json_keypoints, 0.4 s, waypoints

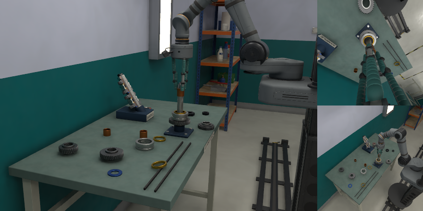R 510 52 228, -1 0 -100, -100 -4 1, 33. Base. Camera 114 1466 516, 33 -91 -25, -94 -34 2
{"arm": {"points": [511.6, 52.3, 348.4, 536.6, 52.8, 228.2, 483.9, 50.9, 228.7]}, "base": [0.0, 0.0, 0.000]}

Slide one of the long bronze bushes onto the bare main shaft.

{"arm": {"points": [511.9, 52.9, 279.3, 532.2, 52.4, 159.1, 489.0, 50.8, 159.6]}, "base": [0.0, 0.7, 0.000]}
